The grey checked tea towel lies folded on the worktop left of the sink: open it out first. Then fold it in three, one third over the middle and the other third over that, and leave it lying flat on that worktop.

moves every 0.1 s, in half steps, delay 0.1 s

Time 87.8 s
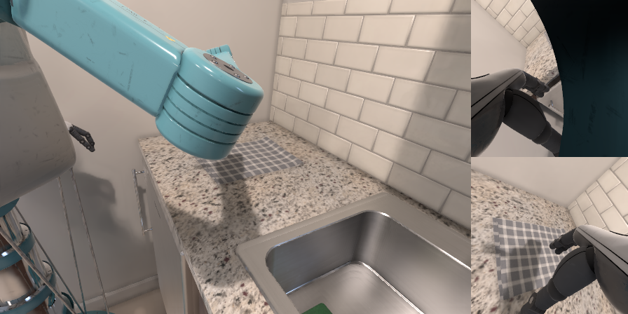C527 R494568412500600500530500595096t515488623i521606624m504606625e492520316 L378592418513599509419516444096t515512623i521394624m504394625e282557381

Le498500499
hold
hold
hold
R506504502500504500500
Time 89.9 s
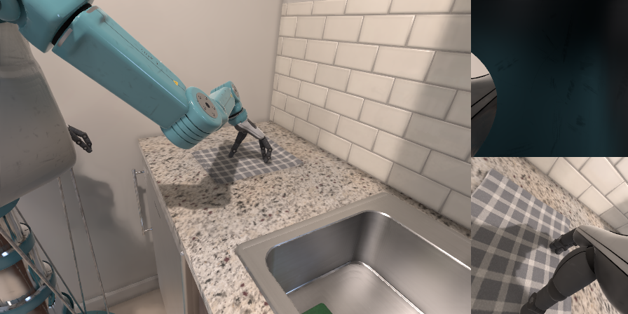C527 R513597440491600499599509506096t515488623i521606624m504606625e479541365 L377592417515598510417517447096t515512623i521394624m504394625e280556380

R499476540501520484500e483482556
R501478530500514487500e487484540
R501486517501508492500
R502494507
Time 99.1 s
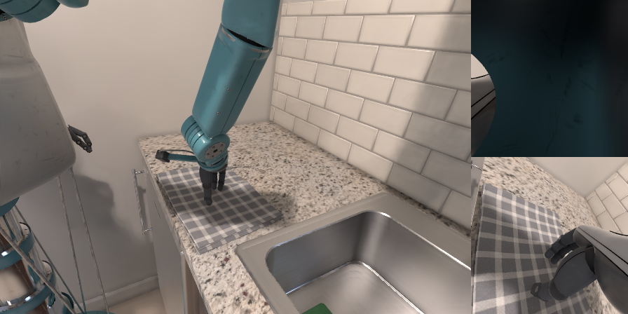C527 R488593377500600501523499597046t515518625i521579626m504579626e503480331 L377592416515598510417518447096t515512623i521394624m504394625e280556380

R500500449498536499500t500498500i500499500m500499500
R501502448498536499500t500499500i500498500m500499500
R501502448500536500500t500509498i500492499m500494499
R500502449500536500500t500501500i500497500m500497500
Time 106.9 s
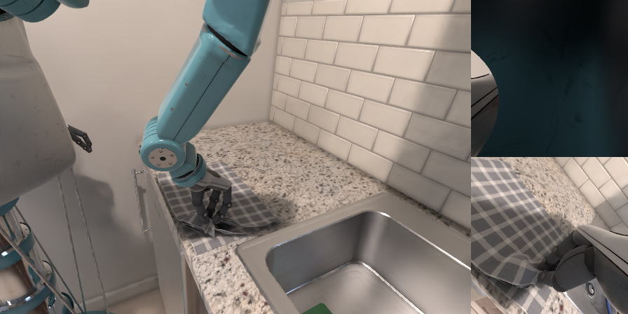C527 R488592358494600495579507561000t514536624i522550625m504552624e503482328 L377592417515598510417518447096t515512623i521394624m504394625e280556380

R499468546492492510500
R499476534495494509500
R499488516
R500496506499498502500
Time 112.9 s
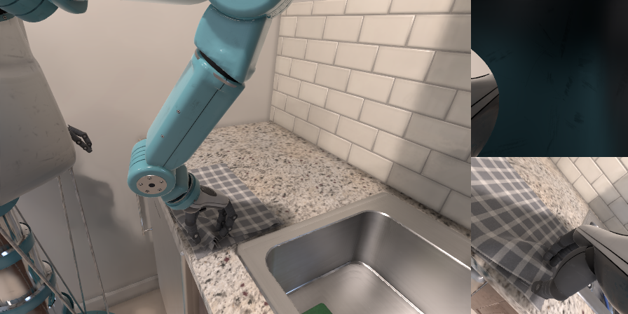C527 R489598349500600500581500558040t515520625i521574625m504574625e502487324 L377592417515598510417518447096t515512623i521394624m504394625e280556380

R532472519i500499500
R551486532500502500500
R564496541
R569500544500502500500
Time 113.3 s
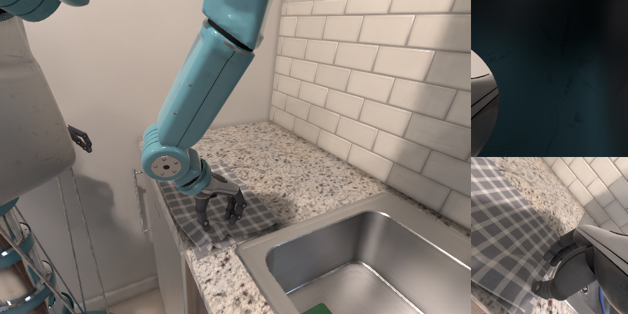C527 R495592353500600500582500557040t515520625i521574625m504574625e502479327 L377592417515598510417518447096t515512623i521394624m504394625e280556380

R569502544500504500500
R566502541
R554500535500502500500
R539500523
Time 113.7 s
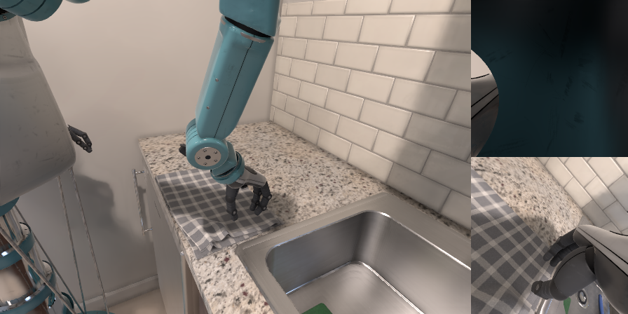C527 R509593362500600500583500555039t515520625i521573625m504574625e502477329 L377592417515598510417518447096t515512623i521394624m504394625e280556380

R523500514
hold
hold
R496502499t500501500
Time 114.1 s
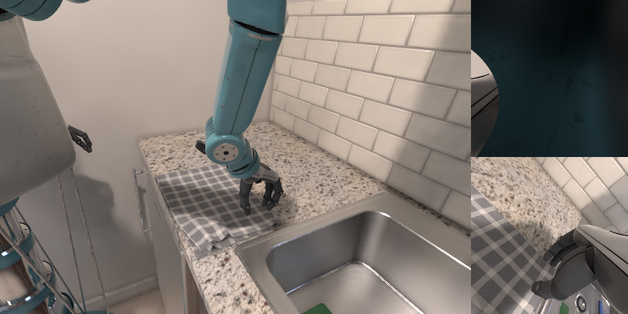C527 R515593366500600500584500555039t515520625i521573625m504574625e502477329 L377592417515598510417518447096t515512623i521394624m504394625e280556380

R490502492500502500500t500506500i500495500m500495500
R479502482
R463504473501504498500t500501500i500499500m500498500
R449506464t500506499i500496500m500498500
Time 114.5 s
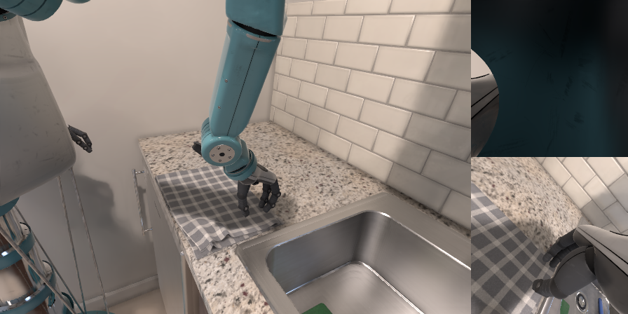C527 R513593364500600500584500554032t515524625i521570625m504570625e502477328 L377592417515598510417517447096t515512623i521394624m504394625e280556380

R444508460500504500500t500501500i500499500
R446508459500504500500t500504499i500497499
R456506466500504500500t500499500i500501500
R468504477i500501500
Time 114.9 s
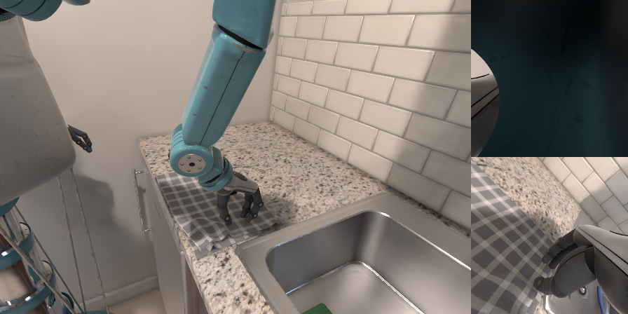C527 R502594356501600501586499552027t515527624i521567625m504569625e502480327 L377592417515598510417518447096t515512623i521394624m504394625e280556380

R485502489
hold
R500500500
hold
R500502500
R499512502497502501500
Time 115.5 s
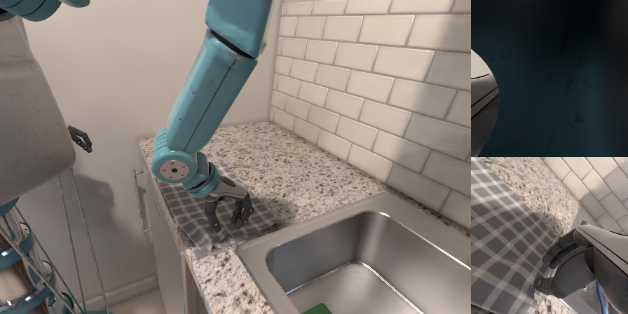C527 R498595353500600500586499551028t515526624i521568625m504568625e502482326 L377592417515598510417518447096t515512623i521394624m504394625e280556380

R499522502
R499526502
R500522500
R500512500
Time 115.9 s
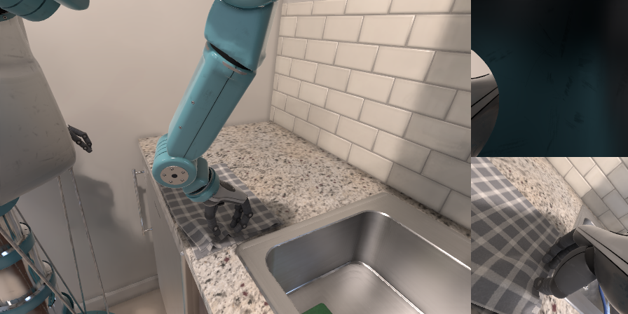C527 R497599353500600499587501550028t515526624i521568625m504568625e502486324 L377592417515598510417517447096t515512623i521394624m504394625e280556380

hold
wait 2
Rt500502500i500498500m500497500
Rt500504500i500496500m500495500
Rm500495500
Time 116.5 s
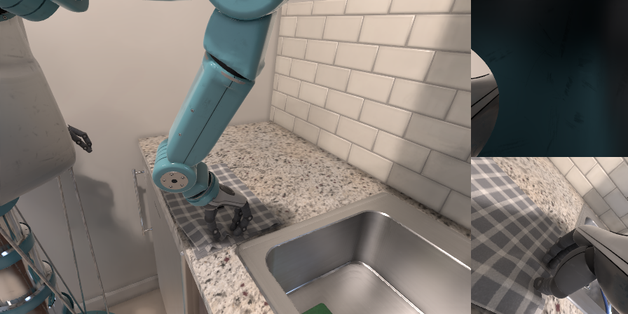C527 R497600353500600499586500550027t515526624i521568625m504568625e502487324 L377592417515598510417518447096t515512623i521394624m504394625e280556380

Rt500504500i500496500m500495500
Rt500503500i500496500m500495500
Rt500503500i500496500m500495500
Rt500503500i500495500m500495500
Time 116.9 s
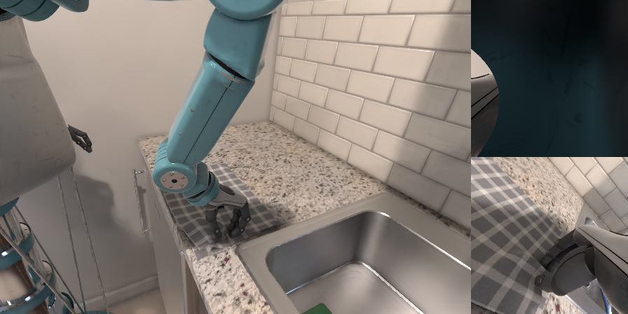C527 R497600353500600499586500550017t516530624i521563625m504562625e502487324 L377592417515598510417518447096t515512623i521394624m504394625e280556380

Rt500504500i500495500m500494500
Rt500504500i500495500m500494500
Rt500504500i500495500m500494500
Rt499504500i500495500m500494500
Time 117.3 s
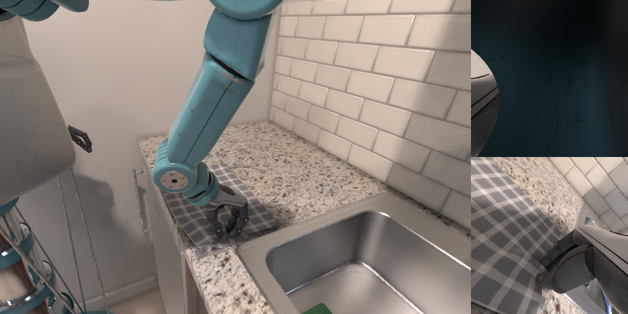C527 R497600353500600499586500550008t516534624i521558625m504555626e502487324 L377592417515598510417518447096t515512623i521394624m504394625e280556380

Rt499505500i500494500m500494499
Rt500506500i500494500m500493499
Rt500503499i500493498
Rt501510497i499493497m500495497
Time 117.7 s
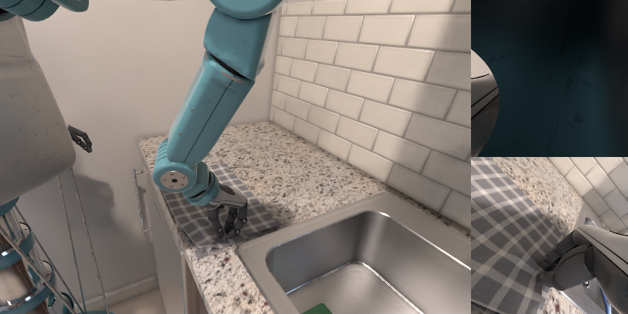C527 R497600353500600499586500550004t515534625i522554626m504552627e502487324 L377592417515598510417518447096t515512623i521394624m504394625e280556380

Rt502523492i498487495m501491495
Rt504535486i497483492m501488493
Rt504537484i497481490m502487493
hold
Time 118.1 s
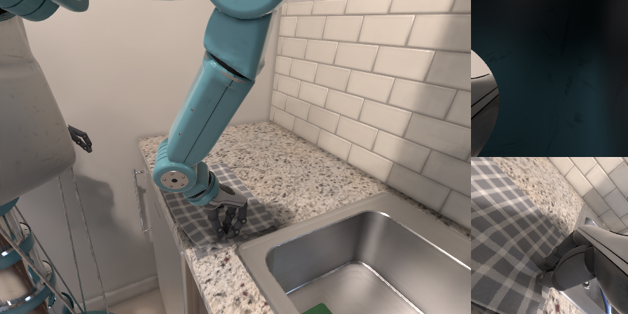C527 R497600353500600499586500550000t515534626i521549625m505550626e502487324 L377592417515598510417518447096t515512623i521394624m504394625e280556380

hold
hold
hold
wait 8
R498490506499498502500
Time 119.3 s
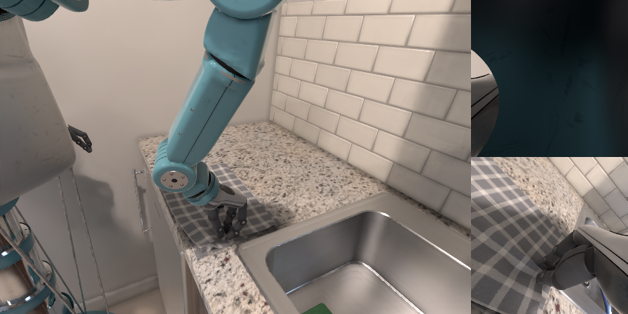C527 R497600353500600499586500550000t515535626i522550625m502549626e502487324 L377592417515598510417518447096t515512623i521394624m504394625e280556380

R496476513499496504500
R492462529497494508500
R488454542494492511500e502442532
R485452550492488512500
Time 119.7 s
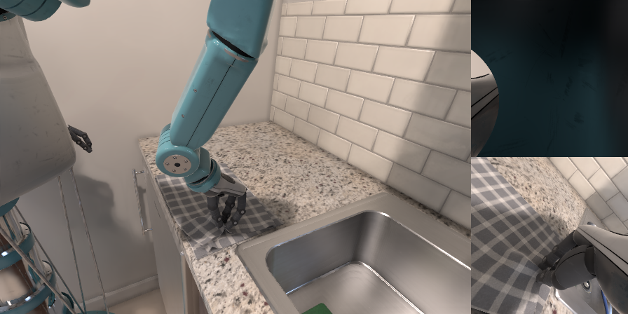C527 R496594357496600498585505553000t515535625i522550625m502549626e502482326 L377592417515598510417518447096t515512623i521394624m504394625e280556380

R485456552492486512500
R487464544494490511500
R490476530495492509500
R497488516
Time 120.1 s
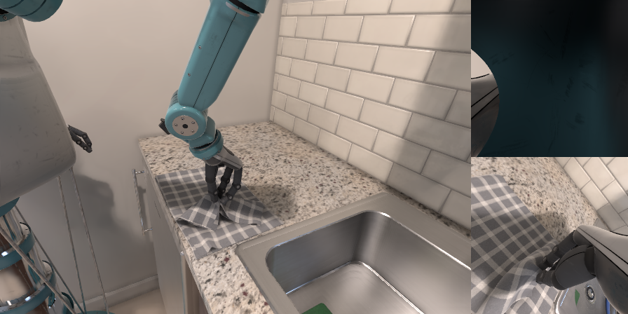C527 R493586366489599492580513559000t515535626i522550625m502549626e502471332 L377592417515598510417517447096t515512623i521394624m504394625e280556380

hold
hold
R500500500
hold
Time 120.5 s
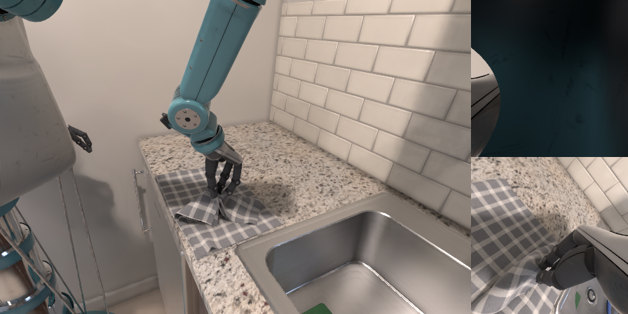C527 R493585368487599491578516560000t515535626i522550625m502549626e501469334 L377592417515598510417518447096t515512623i521394624m504394625e280556380

hold
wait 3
Re500502494
Re499508478
Re498512463
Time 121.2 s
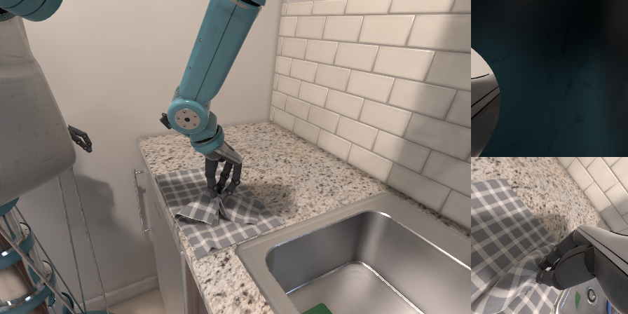C527 R493585368488599491578516560000t515535626i522550625m502549626e501469333 L377592417515598510417518447096t515512623i521394624m504394625e280556380

Re497512465
Re496512467
Re496512473
Re496512473
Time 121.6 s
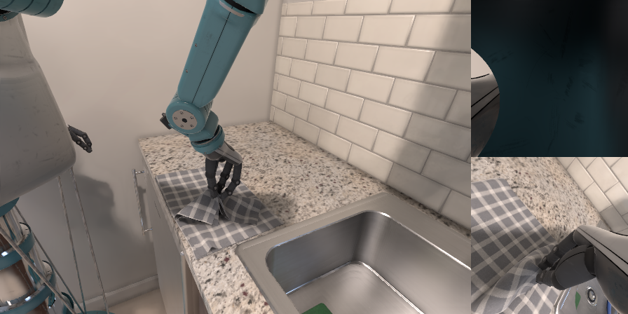C527 R493585368487599491578516560000t515535626i522550625m502549626e501471326 L377592417515598510417517447096t515512623i521394624m504394625e280556380

Re496512475
Re496510475
R500498500e495508477
R506490506e495500484
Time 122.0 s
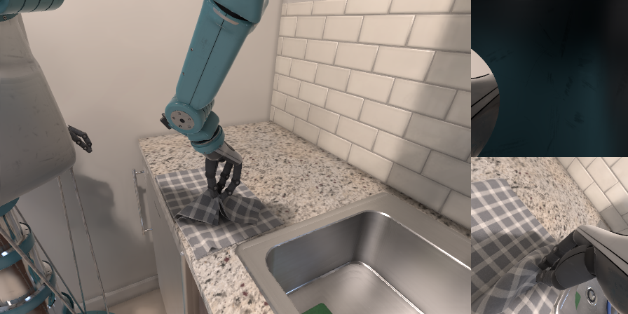C527 R493585368488599491578516560000t515535626i522550625m502549626e500474321 L377592417515598510417517447096t515512623i521394624m504394625e280556380

R515478513503502499500
R525458525504504499500
R533440539506504500500
R531432557506502500500
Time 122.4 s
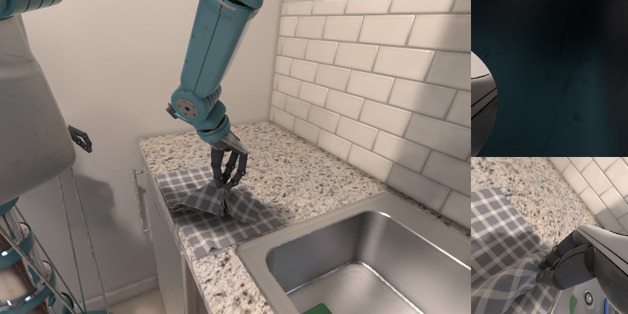C527 R496578372488599493580514559000t515535626i522550625m502549626e498471318 L377592417515598510417517447096t515512623i521394624m504394625e280556380

R523434575508502501500
R512444590508500501500
R503452598508498501500
R496458600508496501500
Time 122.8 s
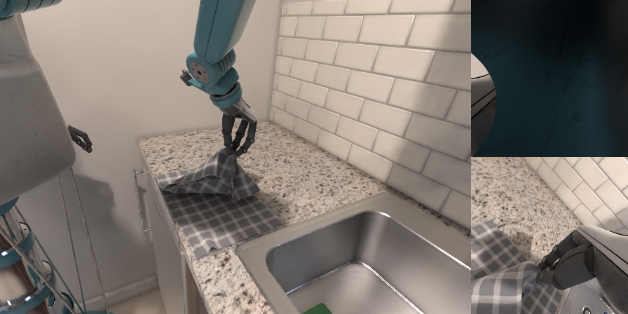C527 R500565389487599498580511559000t515535625i522550625m502549626e498467320 L377592417515598510417518447096t515512623i521394624m504394625e280556380

R491462602510496501500
R484472604510496501500
R480480605510496501500
R475486606510496501500
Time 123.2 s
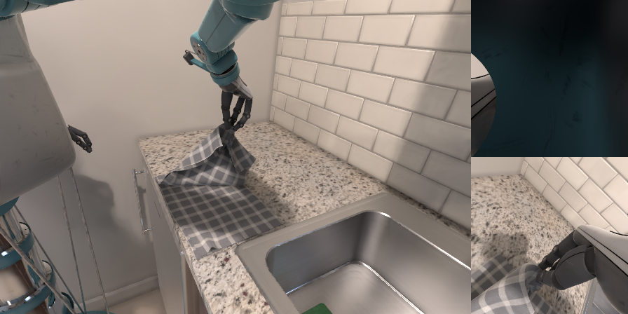C527 R498558408486599503578509562000t515535625i522550626m502549626e502482324 L377592417515598510417518447096t515512623i521394624m504394625e280556380

R471490604511496499500
R463490604511496499500
R455486601510496501500
R449480597510496501500
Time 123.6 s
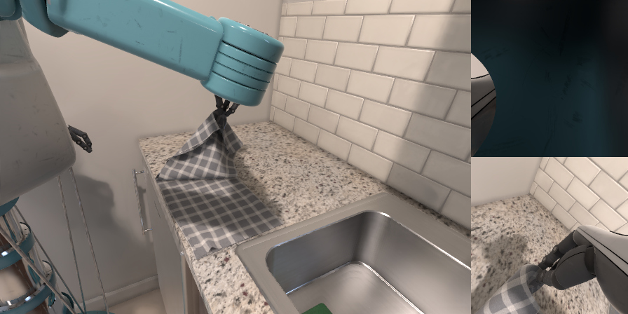C527 R491555433485598511576505565000t515535625i522550626m502549626e500512338 L377592417515598510417517447096t515512623i521394624m504394625e280556380

R442476590511496499500
R435478586511496499500
R430486584510496501500
R427500579510496501500
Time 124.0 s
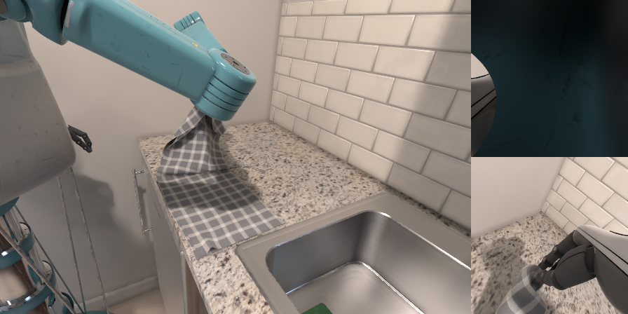C527 R480551450484597516574501567000t515535625i522550626m502549626e493524359 L377592417515598510417517447096t515512623i521394624m504394625e280556380

R424516576510494501500
R422530569510494501500
R421538564510496501500
R421548560509496503500e449526546
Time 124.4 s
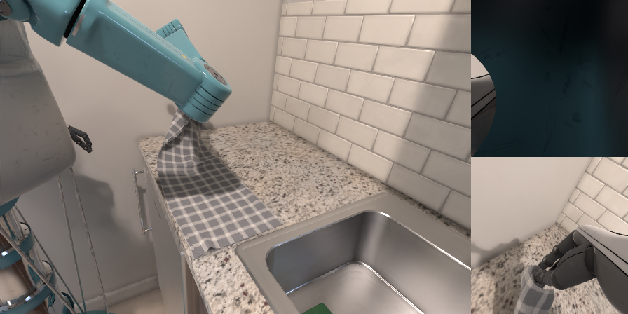C527 R462555468482596522571497570000t515535625i522550626m502549626e483530374 L377592417515598510417517447096t515512623i521394624m504394625e280556380

R425556555508496503500
R427566547508496501500
R429572542508496501500
R434580535508496503500
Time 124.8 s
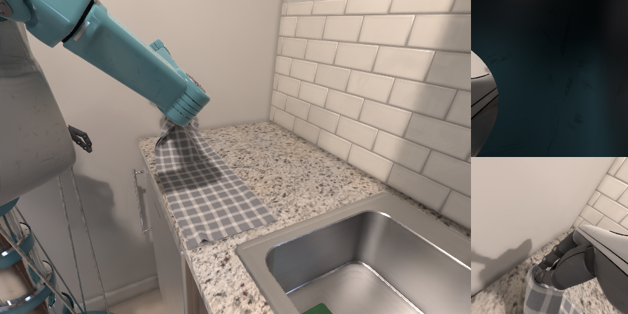C527 R446567480480594527569494572000t515535625i522550626m502549626e471536383 L377592417515598510417517447096t515512623i521394624m504394625e280556380

R442586527508496503500
R452584518508498503500
R463574509506498502500e466520499
R472568501e473516497
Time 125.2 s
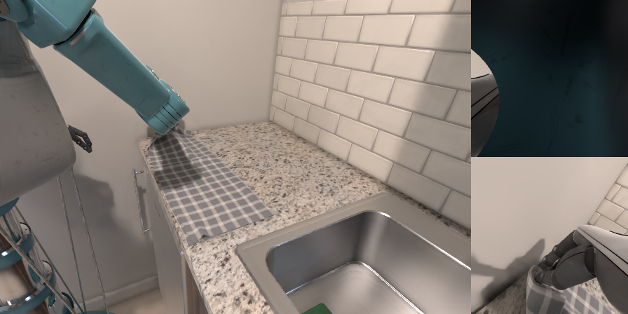C527 R434584485478593530568492573000t515535625i522550626m502549626e460543385 L377592417515598510417517447096t515512623i521394624m504394625e280556380

R477562499e473514497
R482554496502500501500
R486540497
R494522498
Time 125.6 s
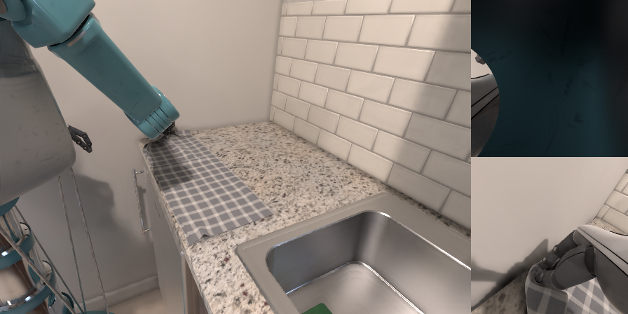C527 R430595485478592531567491573000t515535625i522550626m502549626e454546385 L377592417515598510417518447096t515512623i521394624m504394625e280556380

hold
R501504498
hold
hold
Rm503489494
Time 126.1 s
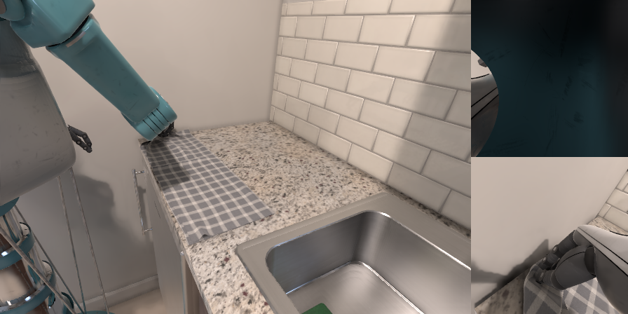C527 R429598485478592532567491573000t515535625i522550626m502549626e453546385 L377592417515598510417518447096t515512623i521394624m504394625e280556380

Rt502526489i498487494m503495496
Rt500506496i499507500m501511500
Rt499489499i500518500m499518499
Rt499485499i498516499
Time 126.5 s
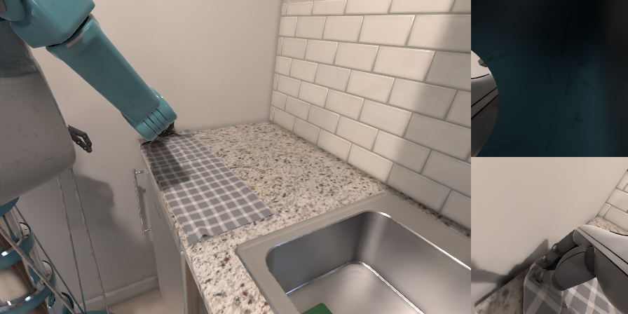C527 R429598485478592532567491573003t516537624i523554626m504555626e452546385 L377592417515598510417518447096t515512623i521394624m504394625e280556380

Rt499483500i498517499m500515499
Rt500493500i499508500m500507500
R500500500
hold
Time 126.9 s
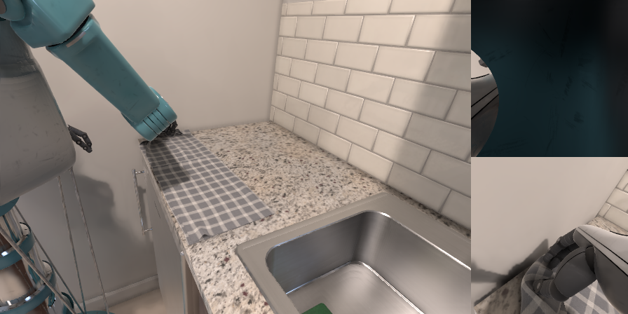C527 R429598485478592532567491573035t515521624i521571625m504571625e453546385 L377592417515598510417517447096t515512623i521394624m504394625e280556380

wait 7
R500498500
R501488496497498497500
R503474491493496496500
R505462485490496492500
R509456480486494491500
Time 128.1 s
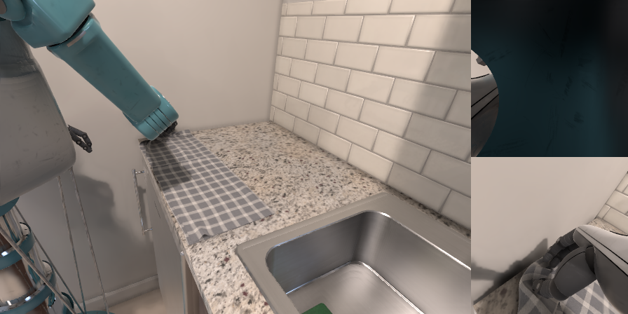C527 R429596484479593529566492574035t515522624i521572625m504572625e454546385 L377592417515598510417518447096t515512623i521394624m504394625e280556380

R515460469482490485500
R520466458477488482500
R524474453473488478500e535478503
R526476454473488478500
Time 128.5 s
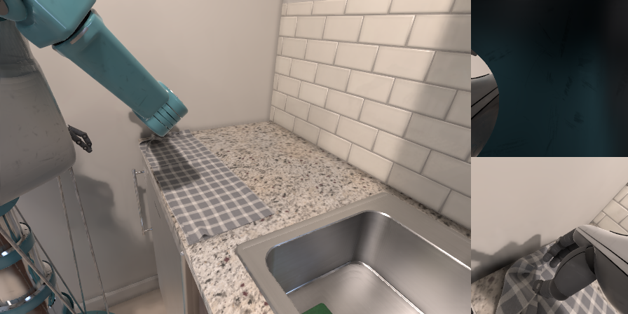C527 R433588477487598516561495579035t515522624i521572625m504572625e460543385 L377592417515598510417518447096t515512623i521394624m504394625e280556380

R521482463479488482500
R513488475485492489500
R507494485492496493500
hold
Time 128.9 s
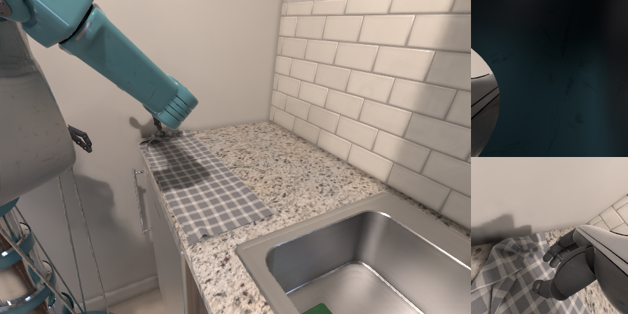C527 R437584469499600502554499584035t515522624i521572625m504572625e465540385 L377592417515598510417518447096t515512623i521394624m504394625e280556380

hold
hold
hold
R510500491499502502500t500497500i500503500m500503500
R522500480499504502500t500492500i500508500m500508500
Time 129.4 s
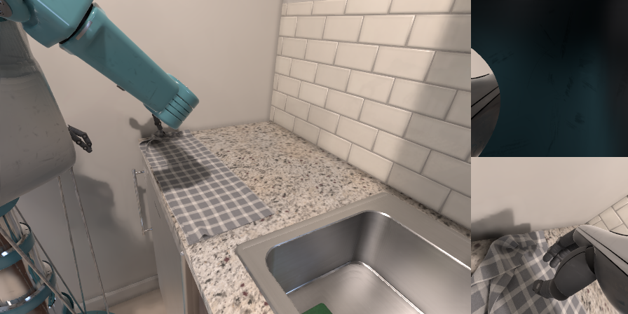C527 R438583468501600500554500584035t515522624i521572625m504572625e465539385 L377592417515598510417518447096t515512623i521394624m504394625e280556380

R538502462499506502500t500488500i500512500m500512500
R552502446497508501500
R562502434497510501500
R568502428497512501500e556490432
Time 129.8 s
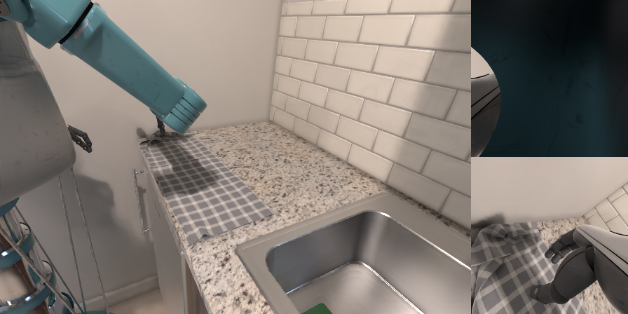C527 R444584462500600499556501583053t515513624i521581625m504581625e471540378 L377592417515598510417518447096t515512623i521394624m504394625e280556380

R572502425497512501500e558482429
R574502424497512503500
R572502423497512503500
R572502423497512501500
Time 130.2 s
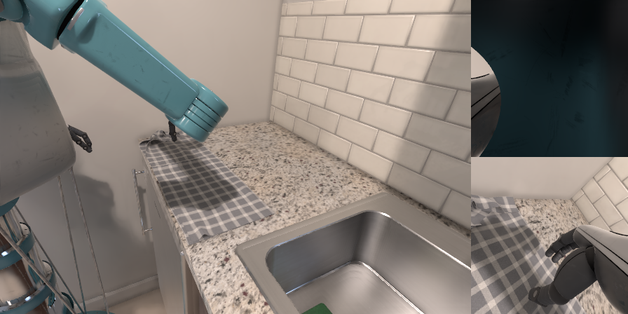C527 R460584444498600498564503577060t515509624i521584625m504584625e483537363 L377592417515598510417518447096t515512623i521394624m504394625e280556380

R570504422497512501500
R567506419497512501500
R560508417498512499500
R555512413500512500500
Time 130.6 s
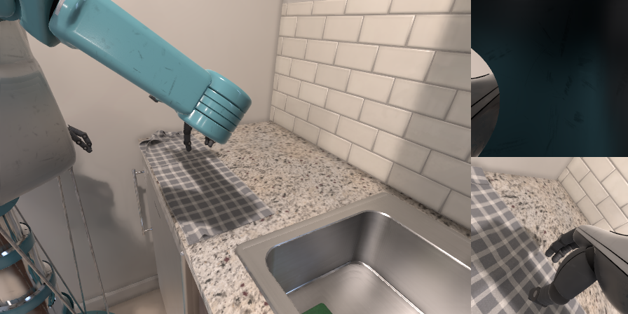C527 R475585428496600497570505571060t515509624i521584625m504584625e492529346 L377592417515598510417518447096t515512623i521394624m504394625e280556380

R553514410501512498500e532426431
R551514410501512498500
R551512410501512498500
R550512409501512498500
